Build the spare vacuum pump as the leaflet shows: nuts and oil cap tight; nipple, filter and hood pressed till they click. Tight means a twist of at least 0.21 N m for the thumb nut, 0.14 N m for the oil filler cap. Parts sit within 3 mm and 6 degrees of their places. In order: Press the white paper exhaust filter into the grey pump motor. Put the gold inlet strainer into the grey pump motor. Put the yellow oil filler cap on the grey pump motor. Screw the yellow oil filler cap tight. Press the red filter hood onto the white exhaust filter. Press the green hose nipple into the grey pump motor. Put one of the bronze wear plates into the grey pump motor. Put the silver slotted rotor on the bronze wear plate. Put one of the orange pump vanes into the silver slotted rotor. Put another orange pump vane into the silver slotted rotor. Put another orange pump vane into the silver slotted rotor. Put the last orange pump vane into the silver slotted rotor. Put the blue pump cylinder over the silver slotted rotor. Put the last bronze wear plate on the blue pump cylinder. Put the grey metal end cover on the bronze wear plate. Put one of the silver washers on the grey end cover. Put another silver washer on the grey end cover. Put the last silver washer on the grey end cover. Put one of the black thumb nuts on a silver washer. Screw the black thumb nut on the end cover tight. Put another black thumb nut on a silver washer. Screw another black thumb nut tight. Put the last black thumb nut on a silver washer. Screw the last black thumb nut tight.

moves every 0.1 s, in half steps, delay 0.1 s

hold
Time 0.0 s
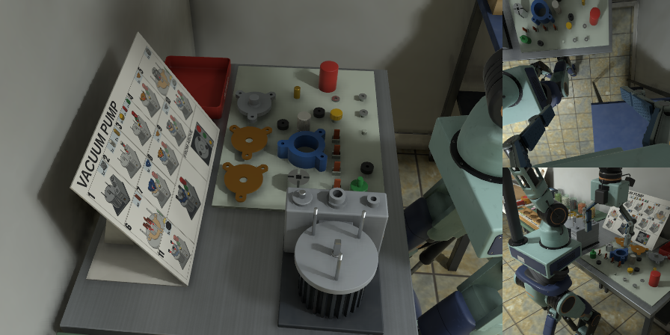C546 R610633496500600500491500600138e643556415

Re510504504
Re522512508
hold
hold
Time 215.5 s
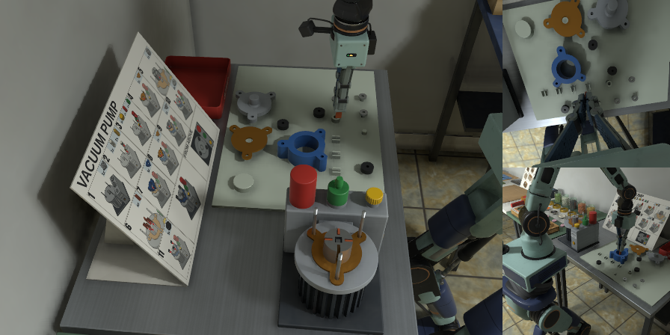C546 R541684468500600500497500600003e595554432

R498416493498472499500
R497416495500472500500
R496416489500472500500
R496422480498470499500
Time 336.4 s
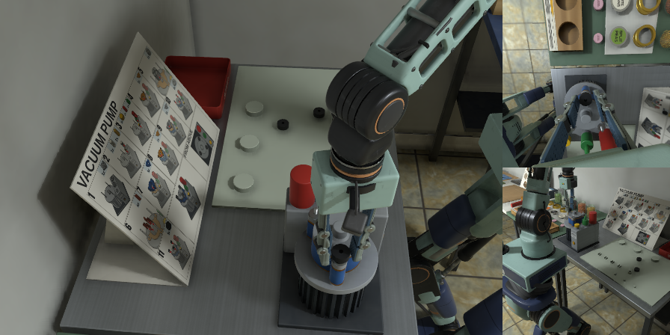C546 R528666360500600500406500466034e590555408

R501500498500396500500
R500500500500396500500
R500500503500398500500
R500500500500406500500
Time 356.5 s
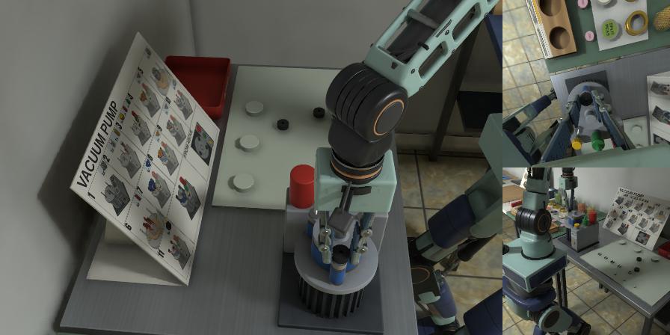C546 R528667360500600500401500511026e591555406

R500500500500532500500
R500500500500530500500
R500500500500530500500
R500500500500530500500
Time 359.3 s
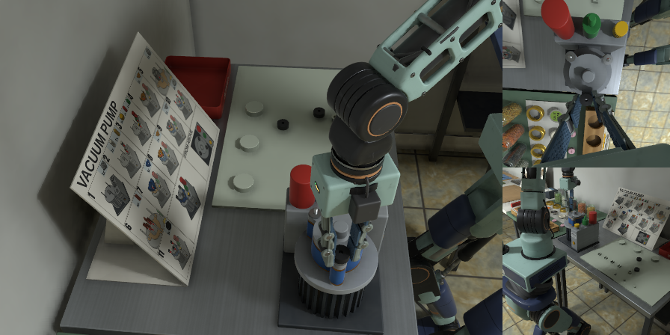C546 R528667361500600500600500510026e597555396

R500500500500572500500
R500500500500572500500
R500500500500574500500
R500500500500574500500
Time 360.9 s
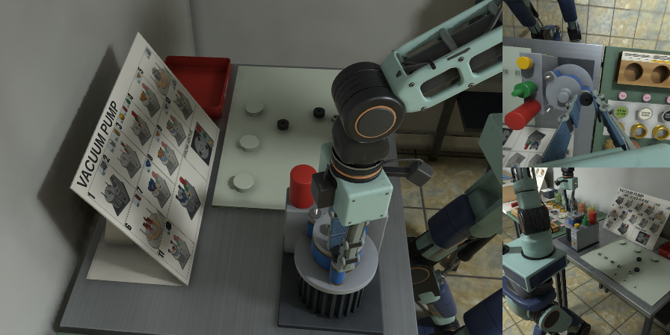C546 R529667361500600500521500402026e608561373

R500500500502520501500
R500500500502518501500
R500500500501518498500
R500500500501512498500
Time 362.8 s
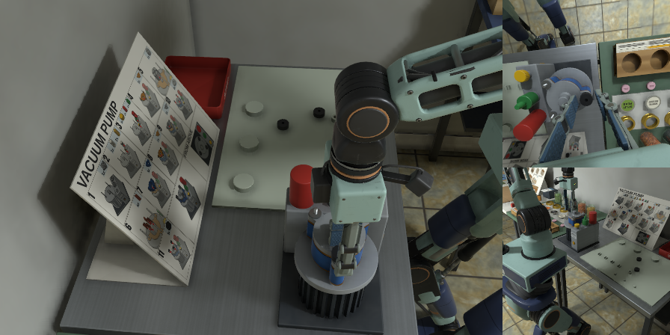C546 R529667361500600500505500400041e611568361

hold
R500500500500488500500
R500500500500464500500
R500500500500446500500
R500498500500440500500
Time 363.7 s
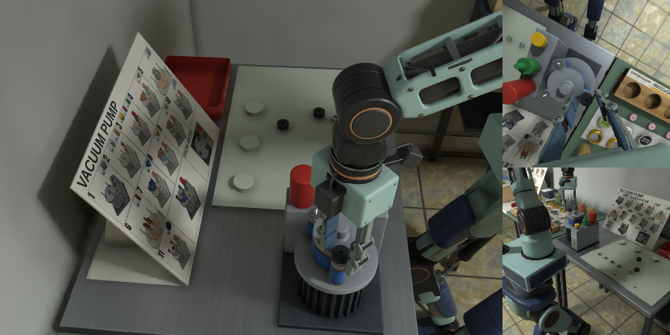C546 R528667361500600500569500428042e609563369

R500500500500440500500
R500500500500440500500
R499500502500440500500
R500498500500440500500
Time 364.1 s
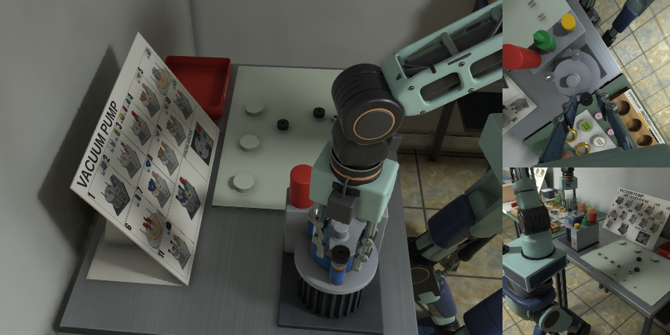C546 R528667361500600501594500466042e607561374

R500498500500440500500
R500500500500440500500
R500502500500440500500
R500500500500438500500
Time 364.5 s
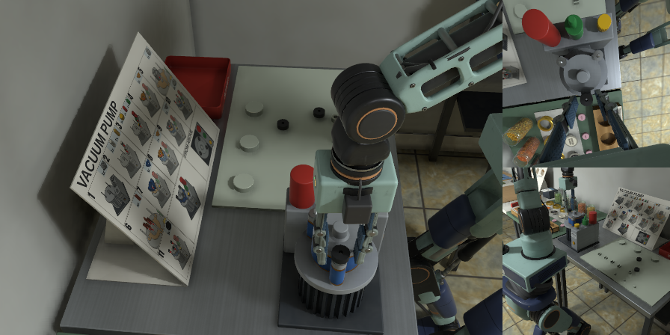C546 R528667361500600501599500511041e606559378

R502498501498438499500
R500500500498440499500
R500500500500440500500
R500500500500440500500
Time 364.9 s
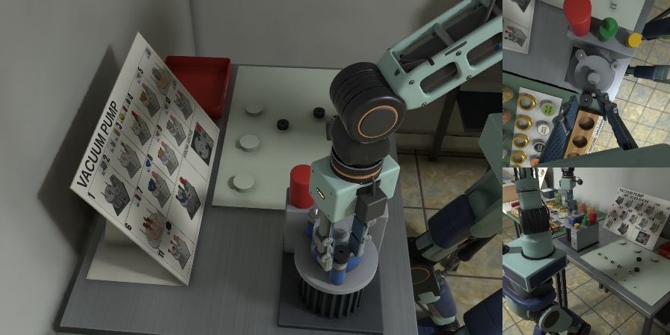C546 R528667361500600500583500555042e604557382

R500500500500440500500
R500500500500440500500
R500500500500438500500
R500500500500440500500
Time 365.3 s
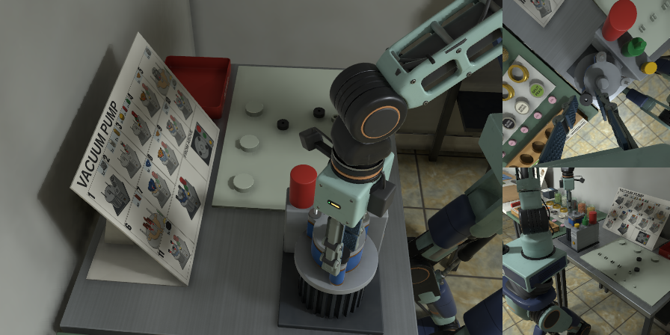C546 R528667361500600500550500587042e603556385

R500500500500440500500
R500500500500440500500
R500500500500438500500
R500500500500450500500
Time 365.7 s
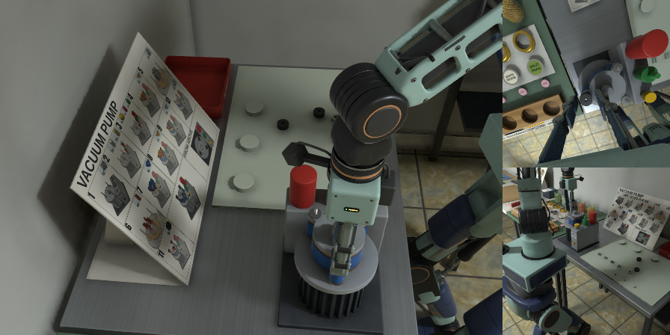C546 R528667361500600500511500599041e602556387

R500500500500476500500
hold
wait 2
R498500499
hold
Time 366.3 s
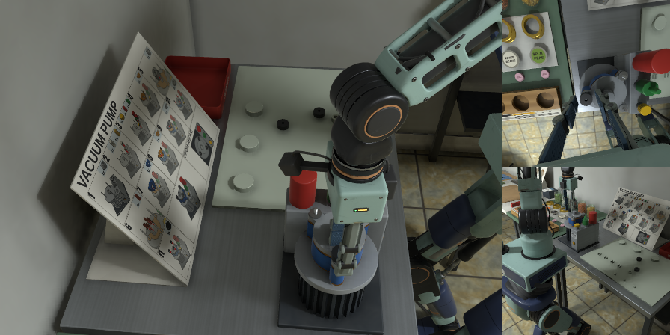C546 R528667361500600500495500600042e601556388

hold
hold
R500500500500500500460
R500500500500500500460
R500500500500500500460
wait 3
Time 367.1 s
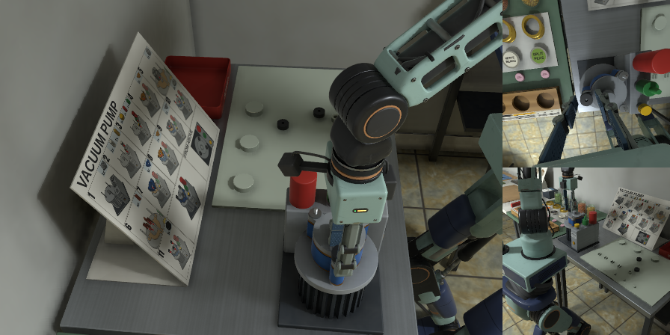C546 R528667360500600500495500600038e601556388

R500500500500500500467
hold
hold
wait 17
R500500500500514500500
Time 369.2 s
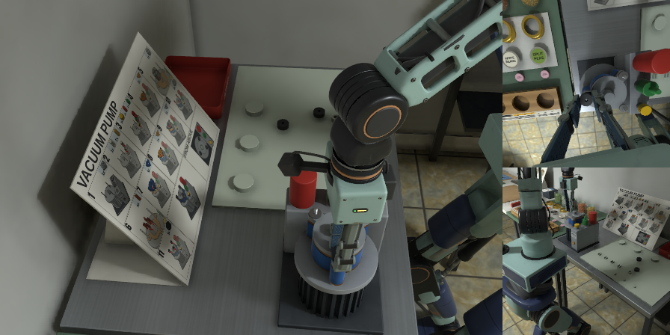C546 R528667361500600500495500600026e601556388

R500500500500546500500
R500500500500570500500
R500500500500578500500
R500500500500578500500
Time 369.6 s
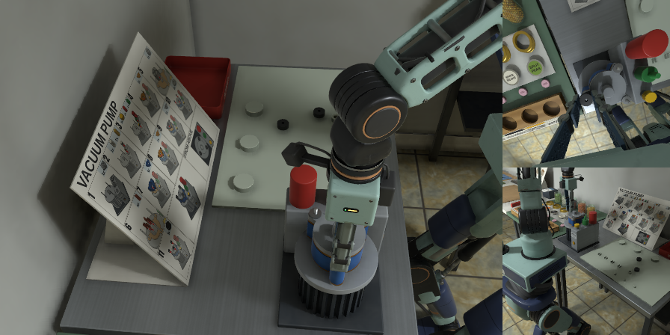C546 R528667361500600500532500595026e602556386

R500500500500578500500
R500500500500578500500
R500500500500580500500
R500500500500578500500
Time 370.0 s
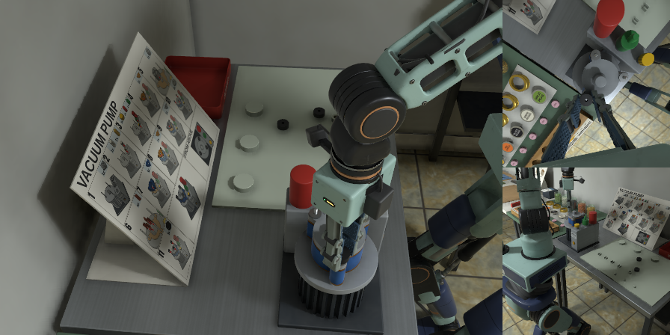C546 R528667361500600500575500566026e603557384

R500500500500578500500
R500500500500580500500
R500500500502578501500
R500500500502580501500
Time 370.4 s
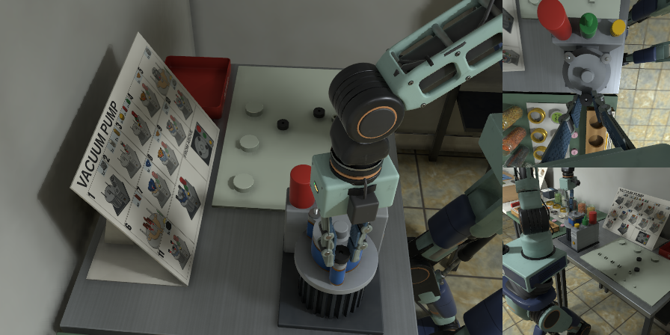C546 R528667361500600500600500505025e605558380

R500500500500578500500
R500500500500580500500
R500500500500572500500
R500500500500476500500
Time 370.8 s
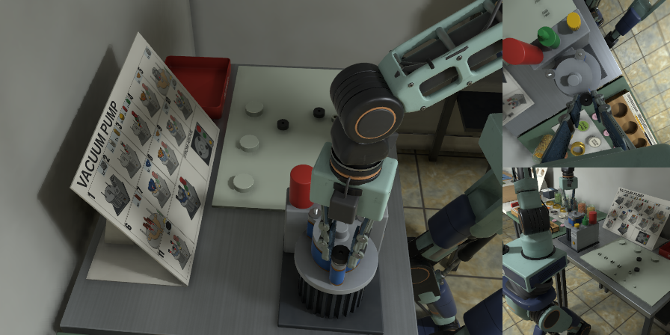C546 R528667361500600500586500449025e606560376

hold
hold
hold
hold
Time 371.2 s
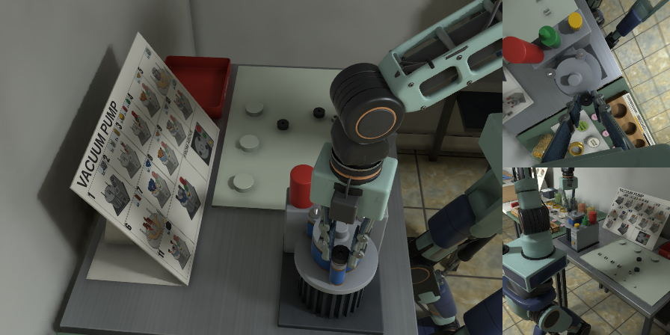C546 R528667361500600500593500464025e605559378

R500500500500500500517
hold
hold
hold
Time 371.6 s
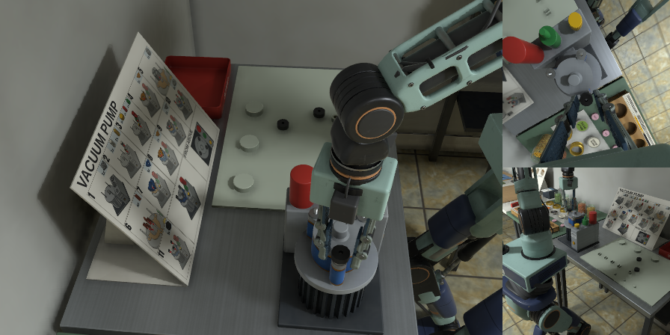C546 R528667361500600500593500464042e605559378

hold
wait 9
R500500500500490500500
R500500500500466500500
R500500500500448500500
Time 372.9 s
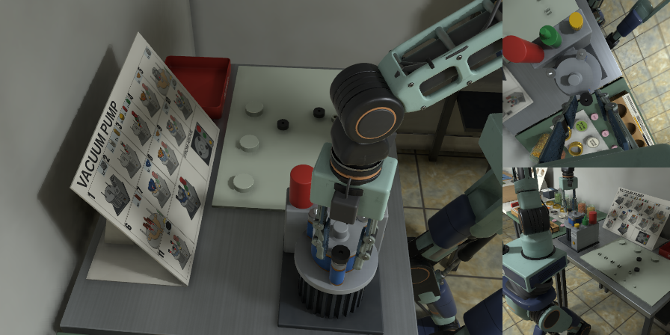C546 R528667361500600500596500470042e605559379

R499500502500440500500
R500500500500438500500
R500500500500438500500
R500500500500438500500
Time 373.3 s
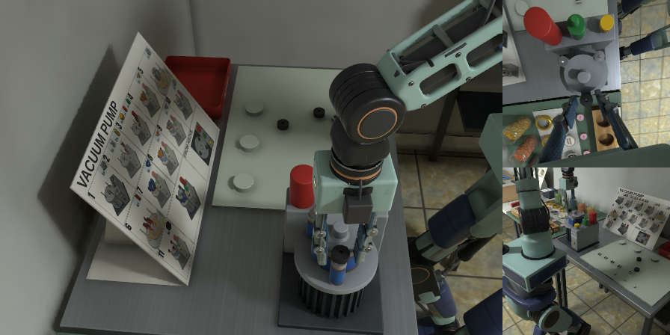C546 R528667361500600500599500515042e604557382

R500500500500440500500
R500500500500440500500
R500500500500450500500
R498500499500472500500
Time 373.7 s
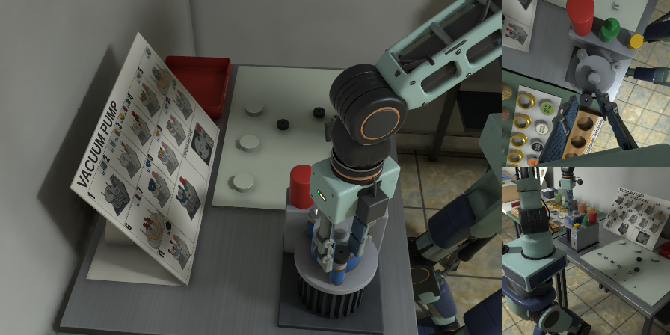C546 R528667361500600500582500557042e602557385

hold
R500500500
hold
hold
hold
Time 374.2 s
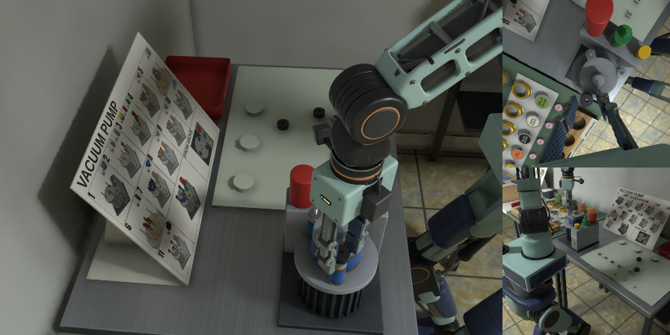C546 R528667361500600500578500563042e602557385

hold
R500500500500500500460
R500500500500500500460
R500500500500500500460
R500500500500500500466
hold
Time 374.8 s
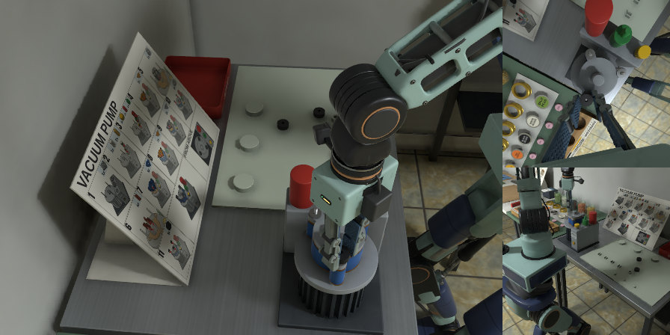C546 R528667361500600500578500563027e602557385

hold
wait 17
R500500500500504500500
R500500500500512500500
R500500500500520500500
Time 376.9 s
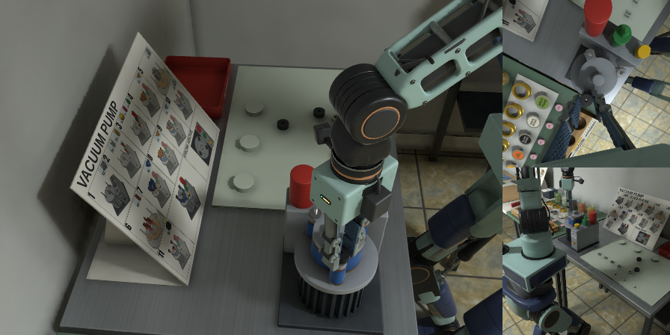C546 R528667361500600500579500561026e602557385

R500500500500522500500
R500500500500522500500
R500500500500522500500
R500500500500522500500
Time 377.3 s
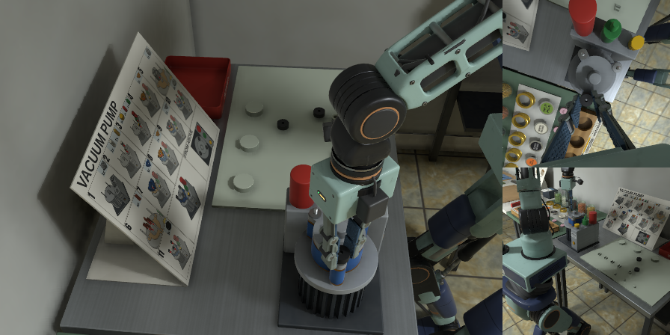C546 R528667361500600500589500546025e603557384

R500500500500522500500
R500500500500520500500
R500500500500522500500
R500500500500524500500
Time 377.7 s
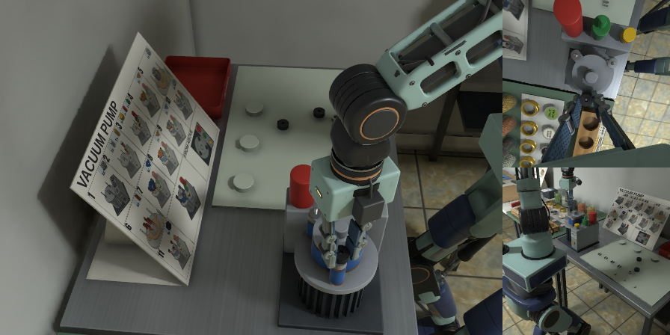C546 R528667361500600500595500532025e603557383

R500500500500492500500
hold
hold
hold
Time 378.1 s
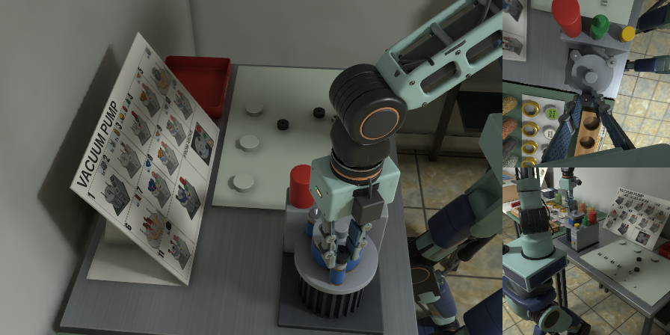C546 R528667361500600500594500534025e603557384

hold
R500500500500498500517
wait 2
R500500500500498500500
hold
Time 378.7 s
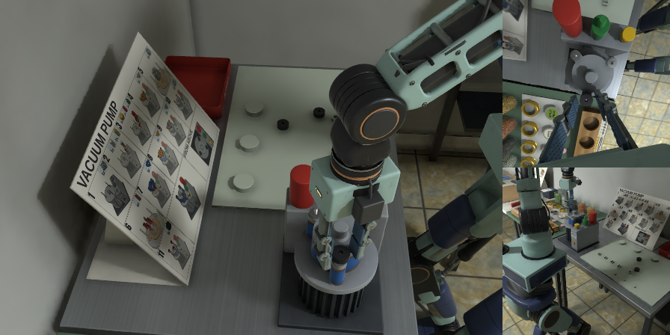C546 R528667361500600501594500535042e603557384

hold
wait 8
R500492500
R500484500
R500472500
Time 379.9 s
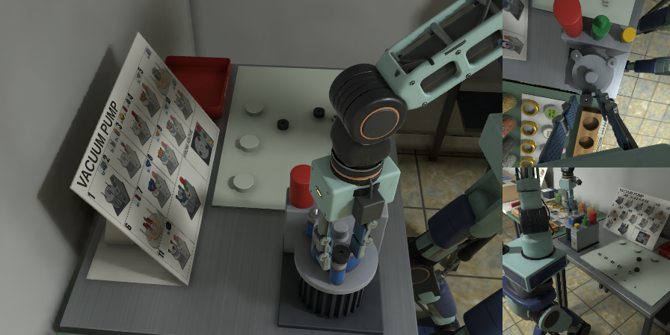C546 R528666361500600501593500536042e603557384

R500462503498500499500
R501454517498496499500
R502452534500490500500
R505470561500482500500
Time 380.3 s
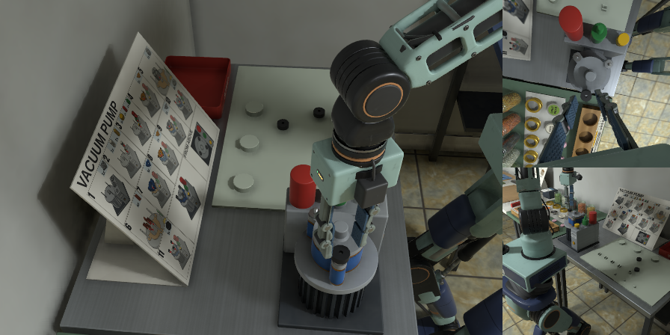C546 R528657363500600500593500538042e606554390

R507490580500474500500
R505500589500472500500
R503502590500472500500
R505506592501472498500
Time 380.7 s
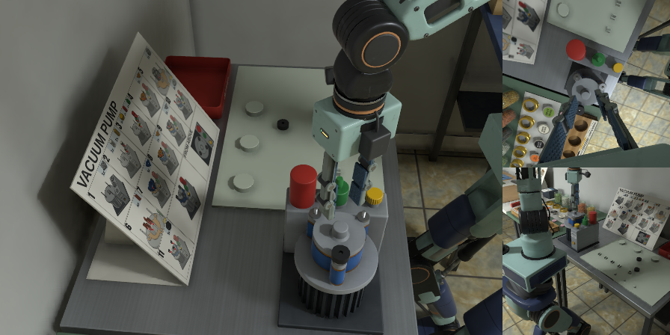C546 R529655381500600499584501554042e609550400

R507508589501472498503
R509506587502472501503
R509502587502472501503
R507500589501472498496
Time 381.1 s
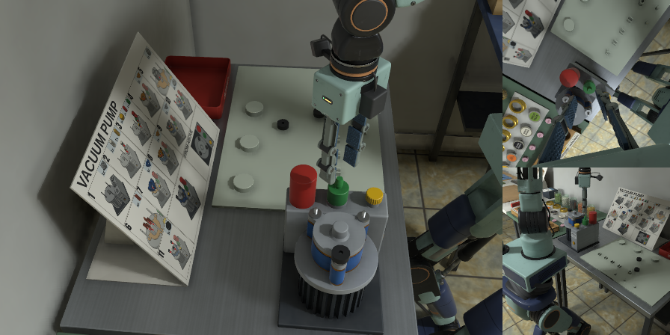C546 R531656400500600499570501571045e611549408

R506500587501472498500
R509500590501472498500
R511500594502472501500
R508508592502472501500
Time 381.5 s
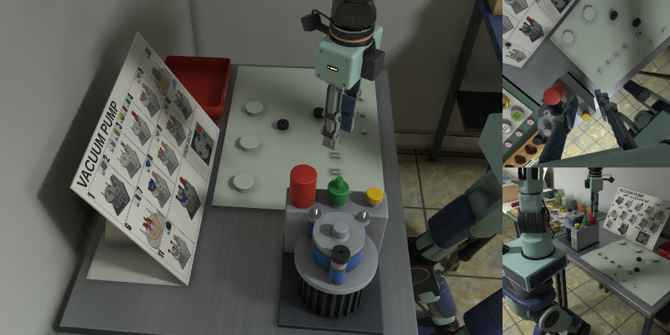C546 R533656420500600499553501585041e612548413

R506516587501472498500
R502524589501472498500
R500528588502472501500e460510491
R500534582502472501500
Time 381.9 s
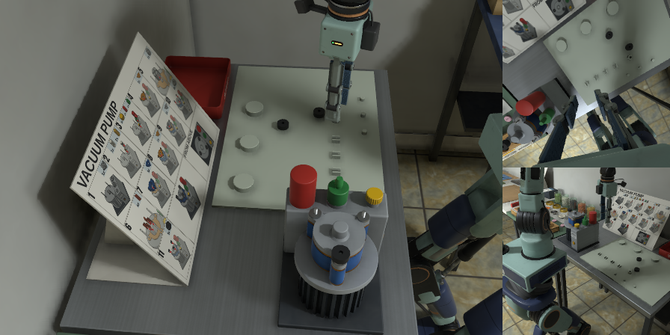C546 R534660440500600499534501594041e606549412

R500540579503470500500
R498542578503472500500
R498542581502472501503
R500542579502472501500
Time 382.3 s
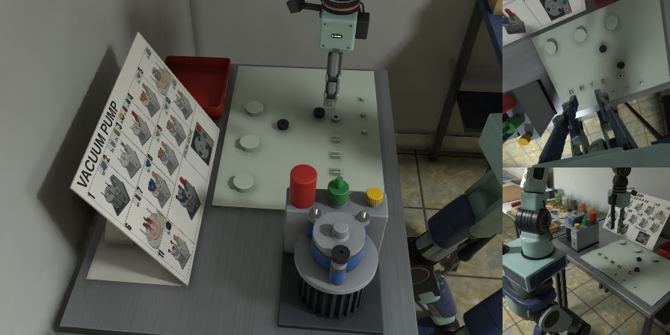C546 R533669457501600499513500599041e593554414

R501542581502472501500
R501542578502472501495
R501544578502470501500
R499548577502470501500
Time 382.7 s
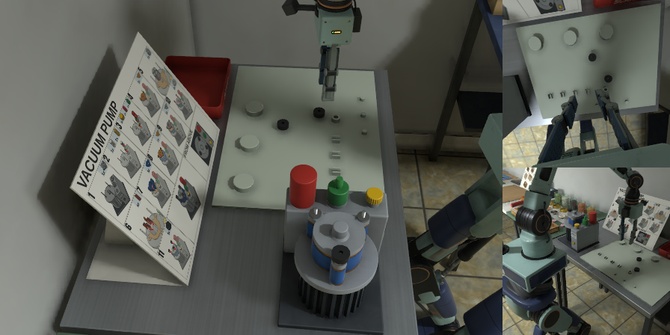C546 R534678474500600499492501600042e581559423

R502552571500472500500
R501564557502480501500
R501576541502486501500
R500578518e461538527
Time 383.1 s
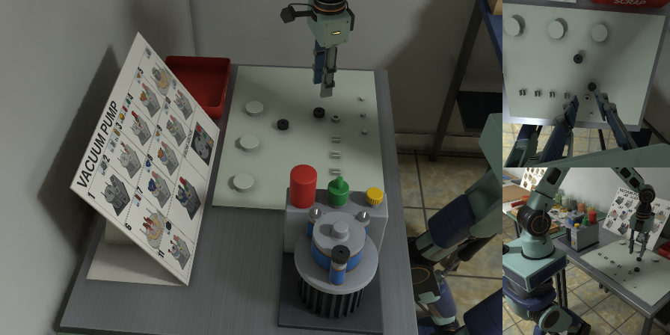C546 R534689488501600499475501597039e574565432

R499574507
R500560500
R502544501
R500530500
